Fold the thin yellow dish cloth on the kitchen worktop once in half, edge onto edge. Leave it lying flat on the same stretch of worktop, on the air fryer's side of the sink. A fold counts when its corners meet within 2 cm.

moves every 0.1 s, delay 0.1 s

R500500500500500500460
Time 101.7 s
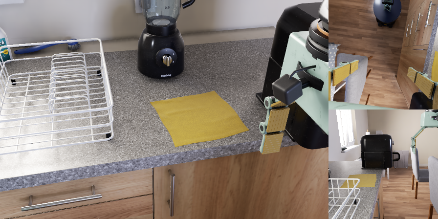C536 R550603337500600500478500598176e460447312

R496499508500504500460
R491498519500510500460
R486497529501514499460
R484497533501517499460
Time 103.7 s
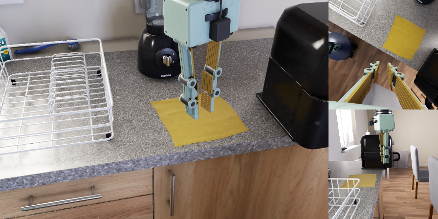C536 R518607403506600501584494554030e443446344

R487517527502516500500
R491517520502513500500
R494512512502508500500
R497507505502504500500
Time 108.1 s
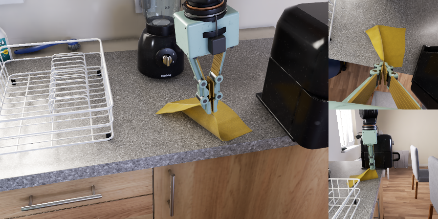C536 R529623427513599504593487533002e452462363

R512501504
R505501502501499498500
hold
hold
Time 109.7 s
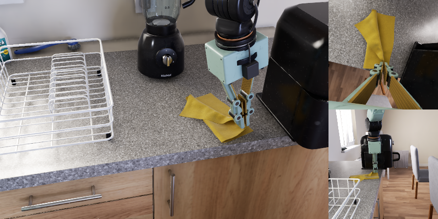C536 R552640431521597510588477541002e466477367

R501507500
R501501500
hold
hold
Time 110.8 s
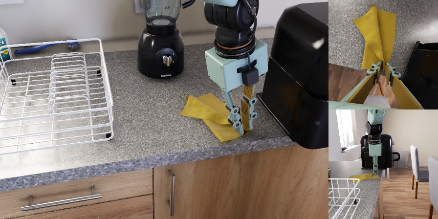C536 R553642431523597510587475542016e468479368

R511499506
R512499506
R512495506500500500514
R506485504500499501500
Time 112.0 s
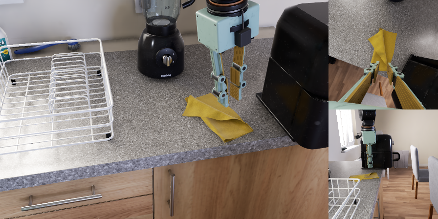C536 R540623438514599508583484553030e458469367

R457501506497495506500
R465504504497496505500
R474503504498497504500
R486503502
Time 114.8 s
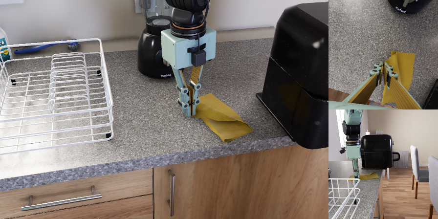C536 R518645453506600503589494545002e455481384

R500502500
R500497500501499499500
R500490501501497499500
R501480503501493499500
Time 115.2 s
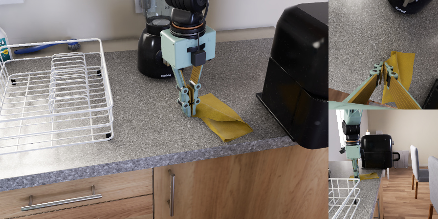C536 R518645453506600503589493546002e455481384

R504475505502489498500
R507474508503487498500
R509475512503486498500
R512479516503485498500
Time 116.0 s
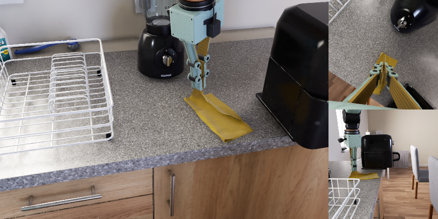C536 R525627462509599512567485573002e453475380

R503500504502498499500
R500499501
hold
hold
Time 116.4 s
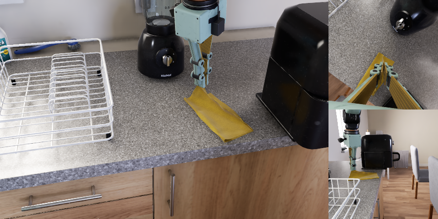C536 R527627465509599515563483576002e454477380

hold
R505501505501496499500
R509502511502491498500
R512507515502488498500
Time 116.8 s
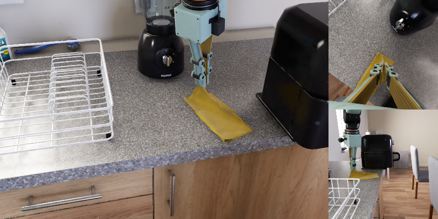C536 R528627465510598516561482577002e454477380

R513511515503486498500
R513517514504485498500
R510519511504486497500
R507522508504486497500
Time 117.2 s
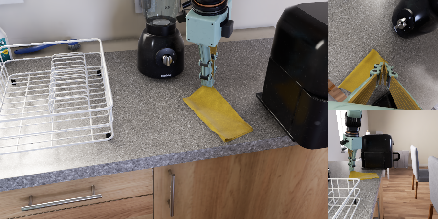C536 R533632472508598521543478588002e459483383

R505522506504487497500
R503519503503492498500
R500514501502496499514
R500506500
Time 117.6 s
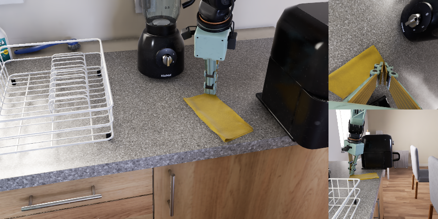C536 R536641474507596526526473593002e464489384

R501500500
hold
hold
hold
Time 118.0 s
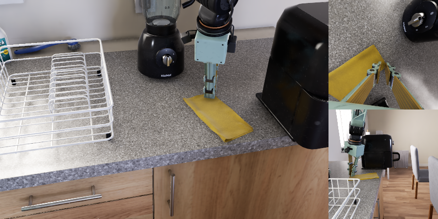C536 R536642475507596527524472593016e464490384

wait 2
R501499504
R502499509
R502500512
R503501512
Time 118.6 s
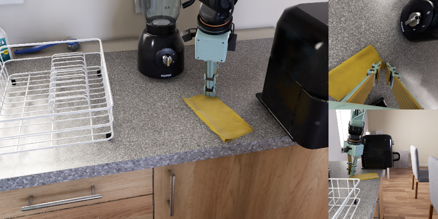C536 R536642477507596527525472593016e464491385

R503499513
R503495512500500500514
R503484505499500500500
R502474496497500501540
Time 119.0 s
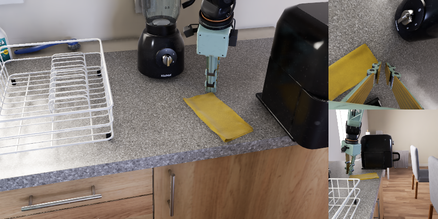C536 R538641482507596526525473593016e464494388

R503466484495500501540
R504464475493500502540
R505465466492500502540
R506468461492500502540
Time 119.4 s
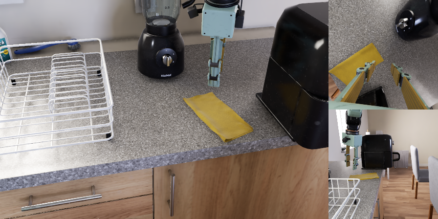C536 R539626474505598518525481595069e463488384

R506472458492500503534
R506474457491500503500
R506478459491500503500
R505481464492501503500
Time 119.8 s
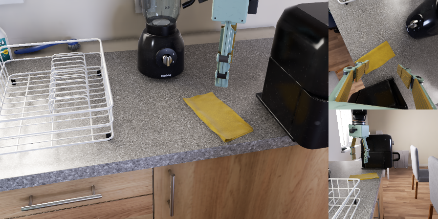C536 R541613456503600508525491596110e462479376

R504486473493500502500
R502490484495500501500
R501494492496500501500
R501498495
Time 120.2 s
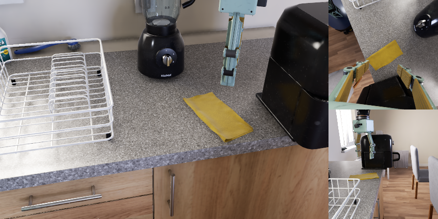C536 R543607446501600502526498597110e462476371

hold
hold
hold
hold
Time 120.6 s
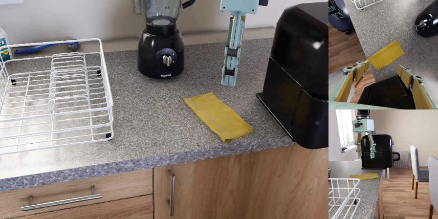C536 R543607445500600500526500597110e463476371

hold
hold
hold
hold
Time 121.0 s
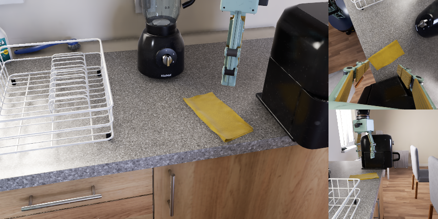C536 R543607445500600500526500597110e463476371

hold
hold
hold
hold
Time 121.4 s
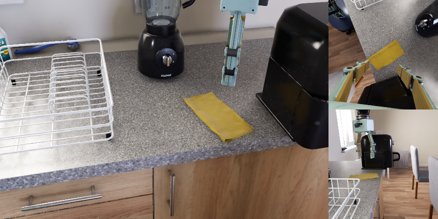C536 R543607445500600500526500597110e463476371

done
